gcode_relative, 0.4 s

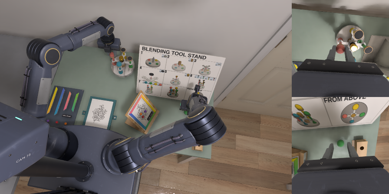R 373 -447 53, 18 0 -98, 0 -100 0, 44. L 597 17 131, 0 0 -100, 0 -100 0, 28. Base. Camera -9 -276 1105, 36 6 -93, 17 -99 0

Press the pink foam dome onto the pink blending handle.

T2 G91 G1 X-0.8 Y0.0 Z-4.5 A0.0 B0.0 C0.0 S20.4
